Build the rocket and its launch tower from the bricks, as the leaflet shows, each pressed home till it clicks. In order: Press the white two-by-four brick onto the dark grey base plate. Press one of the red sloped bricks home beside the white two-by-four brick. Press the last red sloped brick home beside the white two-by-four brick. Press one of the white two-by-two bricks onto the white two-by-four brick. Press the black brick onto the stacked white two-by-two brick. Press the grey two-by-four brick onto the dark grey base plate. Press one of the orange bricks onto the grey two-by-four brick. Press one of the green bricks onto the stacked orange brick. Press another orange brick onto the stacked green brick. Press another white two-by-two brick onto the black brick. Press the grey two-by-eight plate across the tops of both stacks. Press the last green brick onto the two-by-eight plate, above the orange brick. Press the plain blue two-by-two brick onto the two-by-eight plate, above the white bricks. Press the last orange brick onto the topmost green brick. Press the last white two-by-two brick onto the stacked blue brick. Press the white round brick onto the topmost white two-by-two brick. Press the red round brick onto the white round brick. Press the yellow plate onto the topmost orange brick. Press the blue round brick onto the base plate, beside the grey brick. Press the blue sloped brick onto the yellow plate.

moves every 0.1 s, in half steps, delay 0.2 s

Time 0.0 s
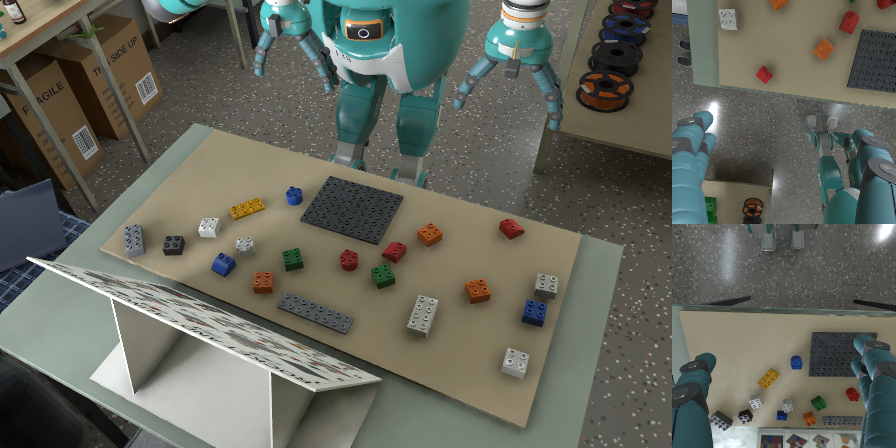C548 R463643468500600500592500462126t500425646i512574647m488574647e404617501 L549636423500600500408500538126t500575645i512426647m488426647e599584478

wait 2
L498500500500500502500
L492502501501500506500
L488502503499498512500
L484502504498498516500e511500509
L480502502498498518500
L472502505501496524500e513502511
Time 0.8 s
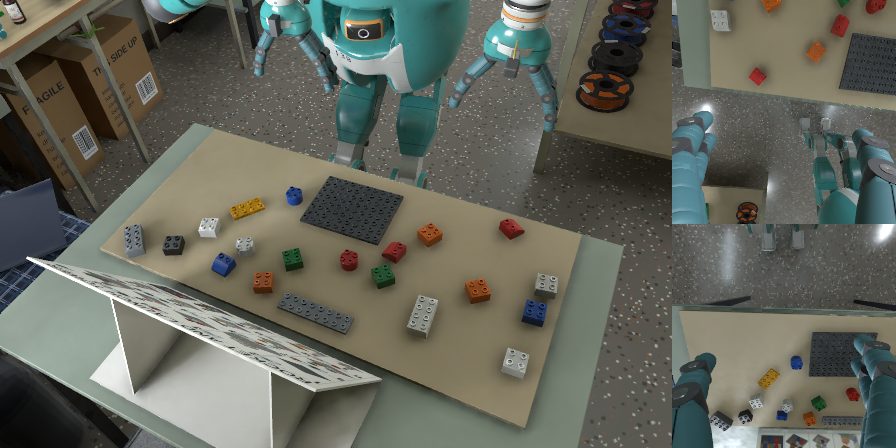C548 R463643468500600500592500462126t500425646i512574647m488574647e404617501 L547636424494600500407494537126t500575645i512426647m488426647e600585479

L468500506501494528500
L464498506500494532500e522508512
L458496505501492538500e524508513
L454490505501490542500e526512513
L452484504503486544500e528516513
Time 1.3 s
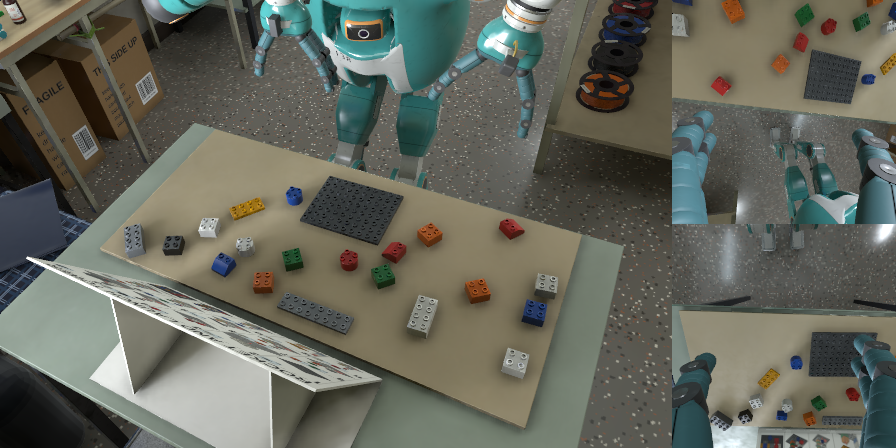C548 R463642468500600500592500462126t500425646i512574647m488574647e404617501 L538636425468595499410471533126t500575645i512426647m488426647e604585482

L448478502506484548500e527520511
L448474500506482552500e529524511
L447468498509480555500e529528509
L449462494513476557500e527532507
L452458490517472558500e525536503
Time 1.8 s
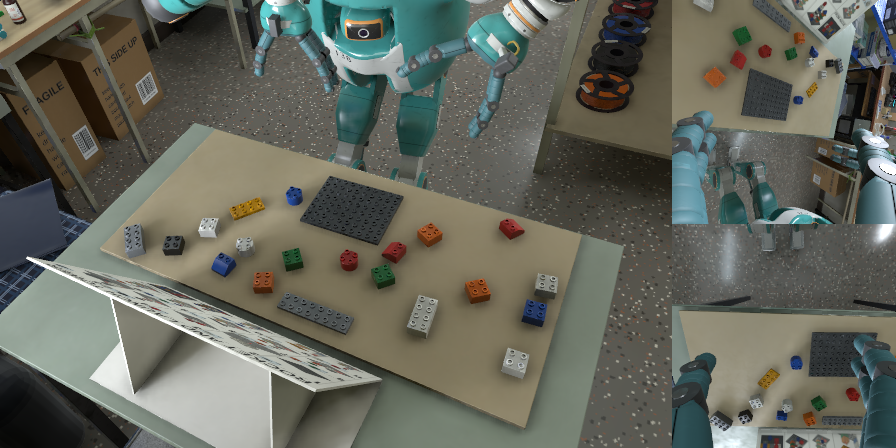C548 R463643468500600500592500462126t500425646i512574647m488574647e404617501 L523630425430572494429432519126t500575645i512426647m488426647e611590485

L458454483525466557500e522536499
L465452476537462558500e518532498
L476456469551458558500
L485464459565454559500
L493476455573452556500
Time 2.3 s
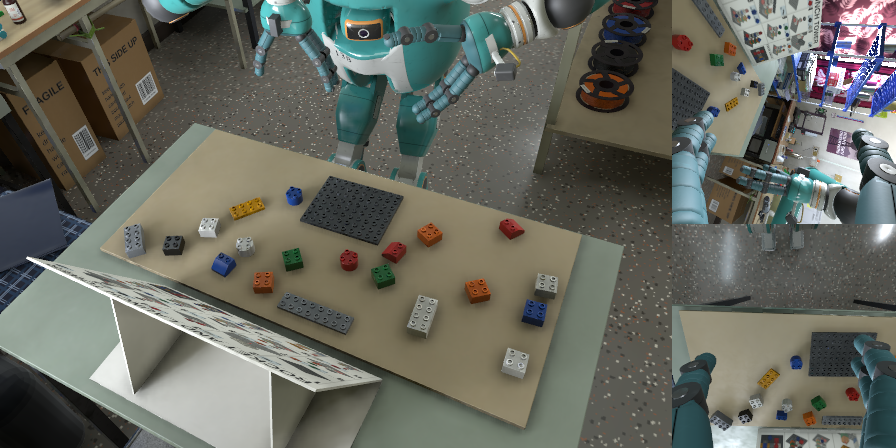C548 R463643468500600500592500462126t500425646i512574647m488574647e404617501 L510616421406529480475405480126t500575645i512426647m488426647e617598486

L500496452581452553500
L506516451585452550500
L509540457590452546500
Re500502500 L510562467594454541500e500528482
L512580480591454534500e498512480
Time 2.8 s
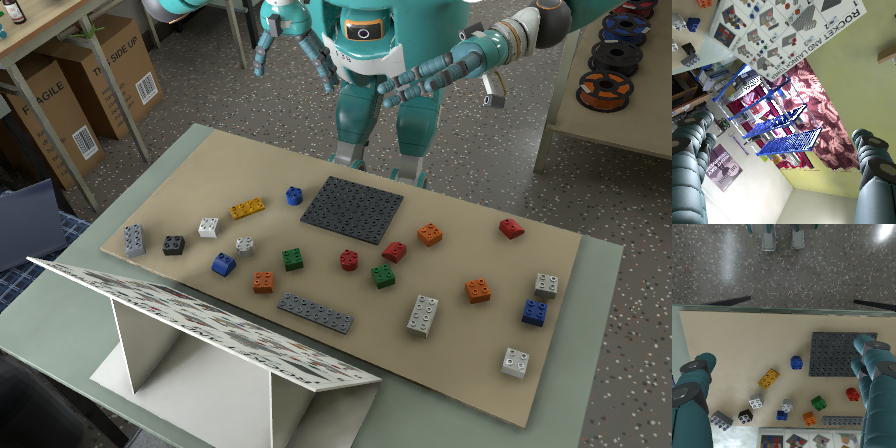C548 R463642468500600500592500462126t500425646i512574647m488574647e404617501 L510614407414509449540449424126t500575645i512426647m488426647e619604484

L512590499587454522500
L529610511588450512500
L545586527572452499500
L557570538559458489500
L555560542552464484500
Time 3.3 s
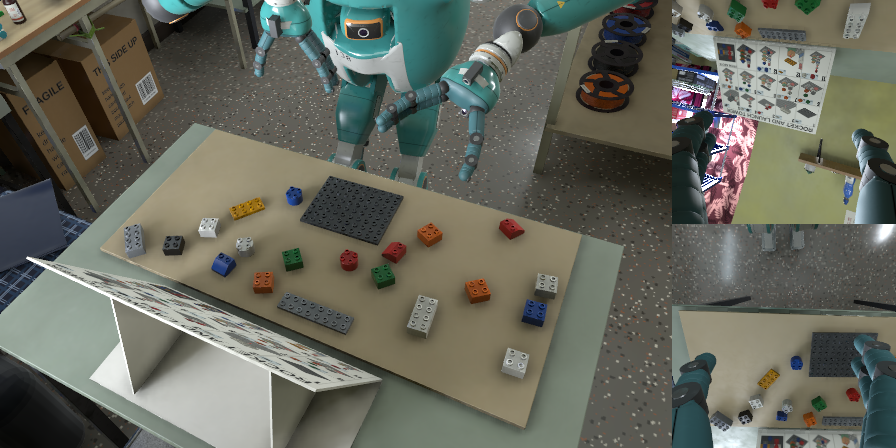C548 R463643467500600500592500462126t500425646i512574647m488574647e404617501 L517638405437541434577521440126t500575645i512426647m488426647e618607480

L543550537546472482500e494492497
L523540527540482483500
L505532526542488481500e473502463
L488520520536498482500
L480508518532504480500e460496452
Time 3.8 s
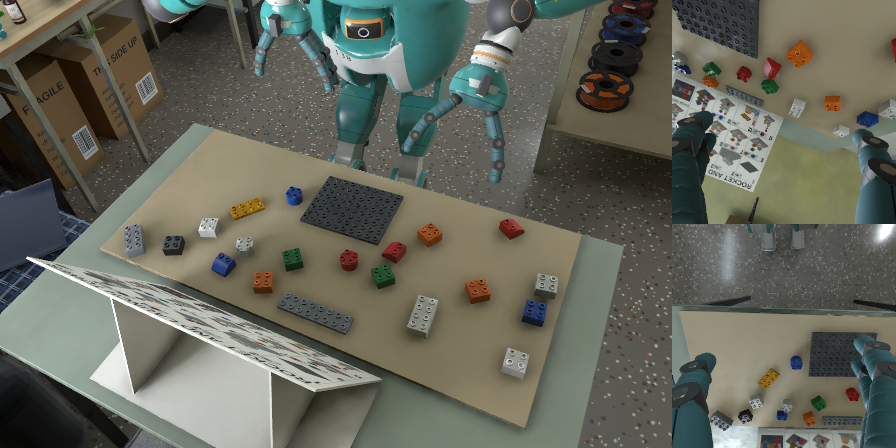C548 R463643468500600500592500462126t500425646i512574647m488574647e404617501 L528653415463575446593528475126t500575645i512426647m488426647e618605481

L478502521528508481500
L481496522526510481500e460486465
L483492526524510481500
L485484526520510482500e461478474
L487482528520510484500
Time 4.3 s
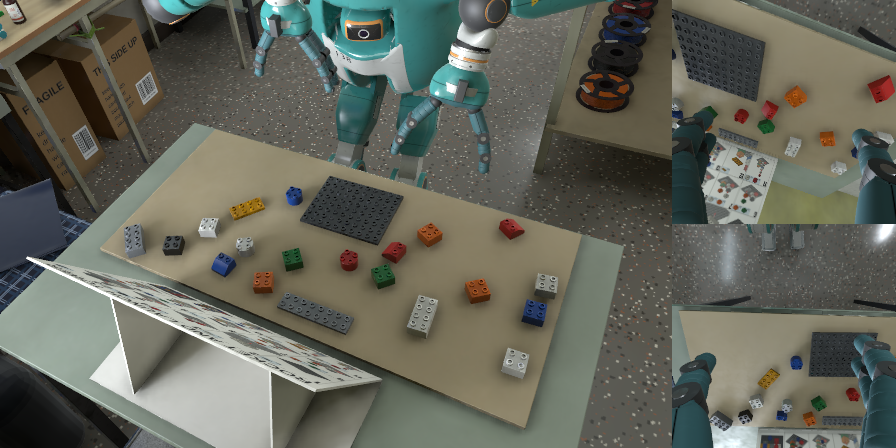C548 R463643468500600500592500462126t500425646i512574647m488574647e404617500 L524655422476593471596518476126t500575645i512426647m488426647e607604469

L489480527518512484500e466474482
L491478525516512484500
L493476523514510486500e469472490
L495480523512508486500
L496478521511508489500e475478495
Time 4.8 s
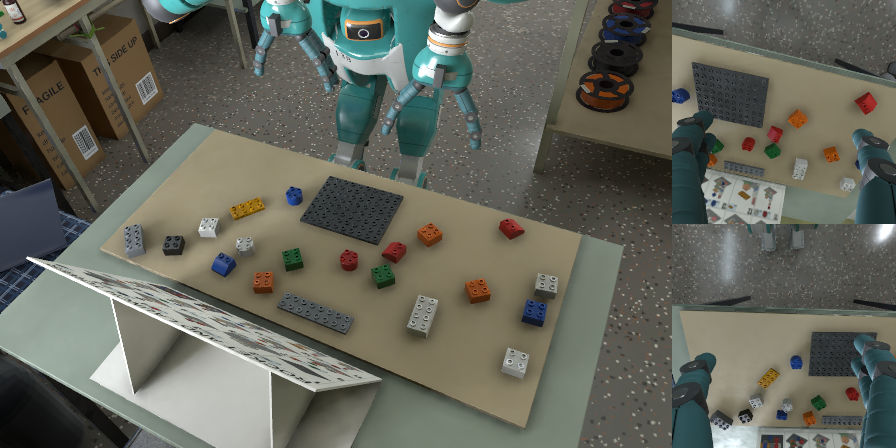C548 R463643468500600500592500462126t500425646i512574647m488574647e404617501 L521649430489599489595507468126t500575645i512426647m488426647e598597463

L498482516509506491500
L499484512507504491500
L499486510505504493500e486484498
L499490508504504496500
L498494504502502498500
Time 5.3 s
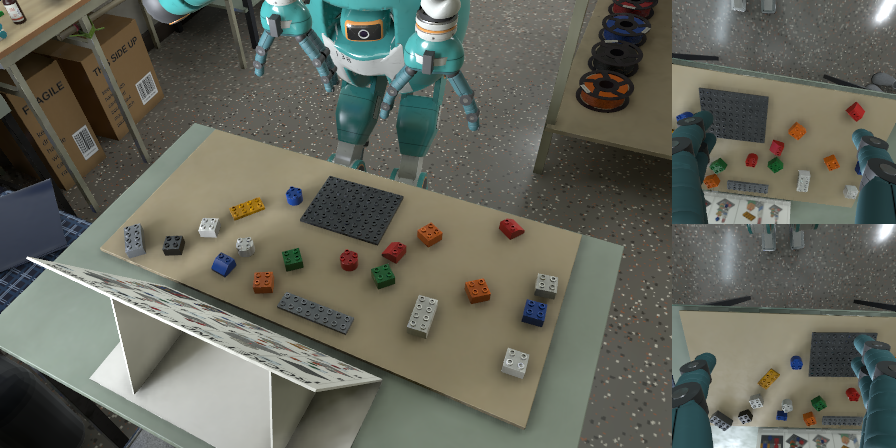C548 R463643468500600500592500462126t500425646i512574647m488574647e405617500 L520644434498600498593501463126t500575645i512426647m488426647e592592462

L500500502
hold
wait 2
B503503500
B509508500
B516515500
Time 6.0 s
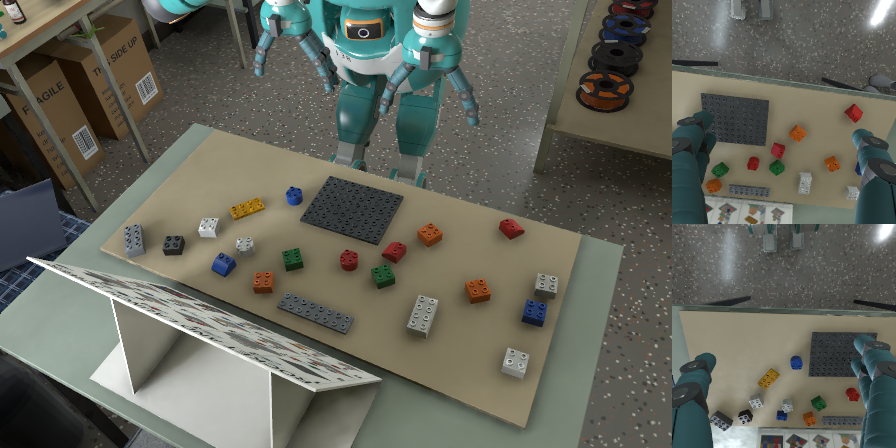C548 R463643468500600500592500462126t500425646i512574647m488574647e404617501 L520643436500600500592500462126t500575645i512426647m488426647e590591462

B523522500
B529527499
B532530499
L500500498 B534532499
B536533499
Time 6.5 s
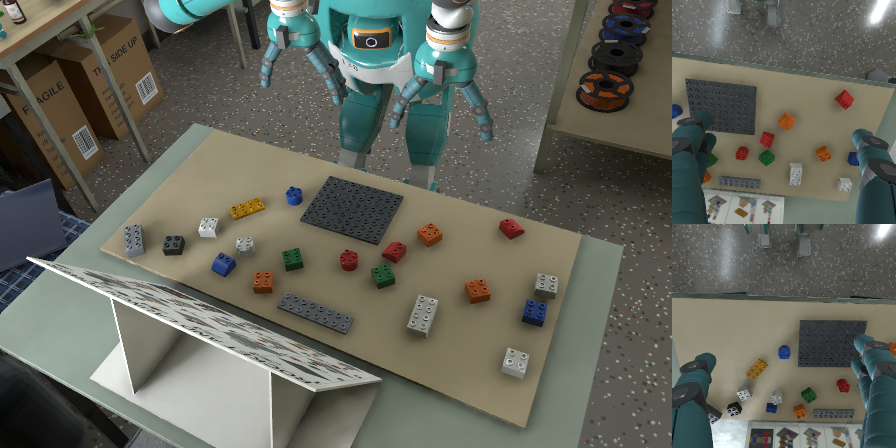C548 R468642455500600500592500462126t500425646i512574647m488574647e409617488 L525643423500600500592500462126t500575645i512426647m488426647e595591449

B535532500
B532530500
B528527499
B523522499
B517516500
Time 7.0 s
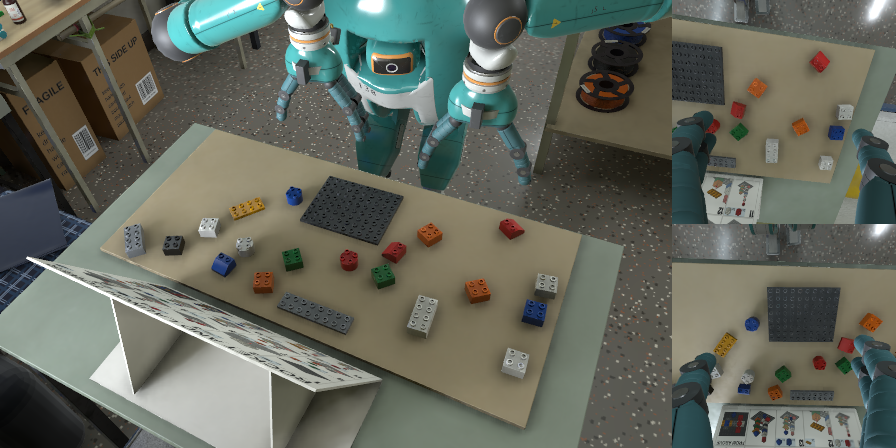C548 R476643430500600500592500461126t500425646i512574647m488574647e418617464 L534643398500600500592500462126t500575645i512426647m488426647e604591425

B510509500
hold
hold
hold
hold
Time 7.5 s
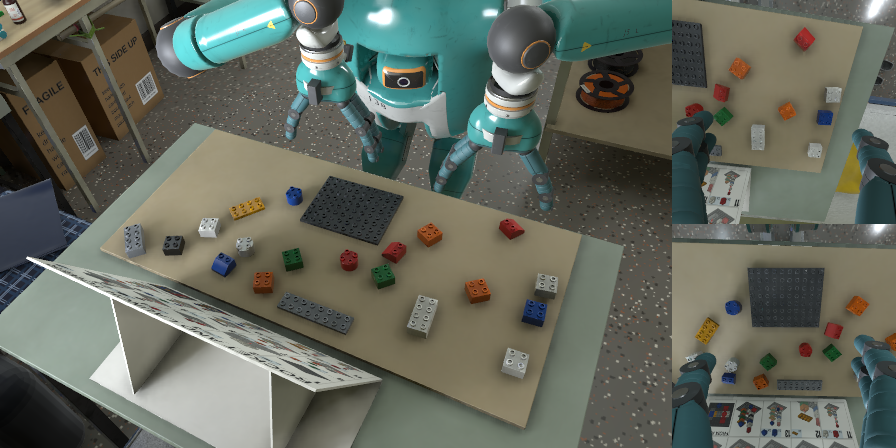C548 R480643420500600500592500461126t500425646i512574647m488574647e422617454 L537643388500600500592500461126t500575645i512426647m488426647e607591414

hold
R480504502500498500500t500502500e481492512 L489510491t500498500i500501500m500501500
R458510505500494500500t500506502i500496501m500496501e459484529 L478520483t500494502i500505502m500505502
R436516508500490500500t500503500i500497500m500497500e441474546 L464528472t500497500i500503500m500503500
R422520508500488500500t500508500i500492500m500492500e433468559 L457534465t500492500i500508500m500508500
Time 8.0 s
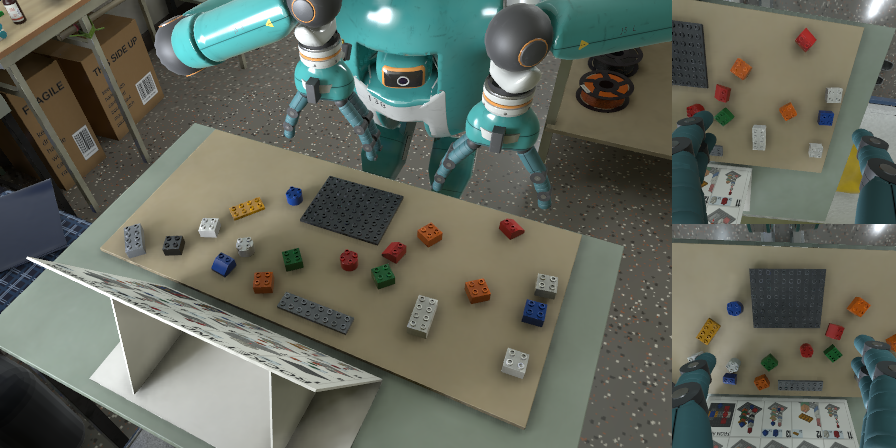C548 R479643421500600500592500462126t500425646i512574647m488574647e420616455 L536644388500600500592500461126t500575646i512426647m488426647e606591414

R412522509500488500500t500509499i500490499m500490499e434462569 L453542461t500490499i500510499m500510499
R406520508500488500500t500509499i500490499m500490499e438464572 L452542458t500490499i500510499m500510499
R402522508500488500500t500507499i500490499m500490499 L452544458t500492499i500510499m500510499
R404524508502488500500t500506500i500488500m500488500e451510558 L453546460t500494500i500511500m500511500
R404520508500488500500t500506500i500488500m500488500 L455544459t500495500i500512500m500512500
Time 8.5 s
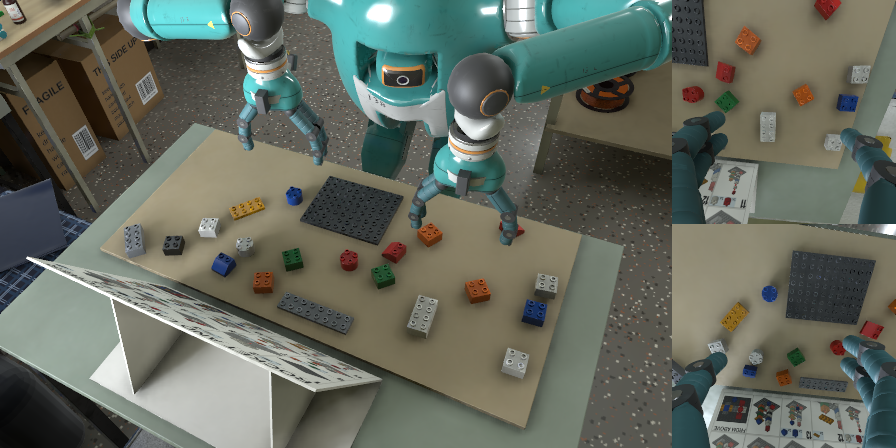C548 R457648423500600500596500472107t500437646i512562647m488562647e403607472 L525653378500600500592500461106t500562646i512439647m488439647e594593407

R406520510500488500500t500506500i500487500m500487500 L461550462t500494500i500512500m500512500
R416518508500488500500t500507500i500488500m500488500 L474554471t500493500i500512500m500512500
R428518507500490500500t500508500i500488500m500488500 L486554482t500492500i500512500m500512500
R444514505500492502500t500508500i500495500m500495500 L494544487t500492500i500505500m500505500
R460510503500494502500t500509500i500495500m500495500 L497532492500500500500t500491500i500505500m500505500e490506497
